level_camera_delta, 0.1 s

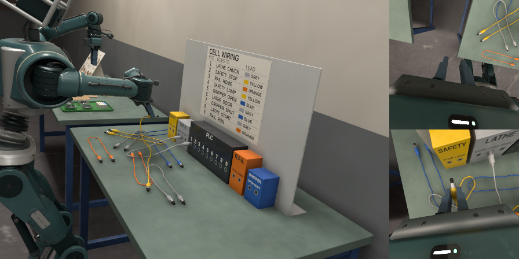R -151 448 1614, 45 86 23, 47 -1 -88, 13. L -467 258 1768, 0 100 0, 47 0 -88, 28. Base. Camera 572, 3 29 96, 99 -11 0

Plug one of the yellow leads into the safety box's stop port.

R500500500500500500487 L500500500 B500500500
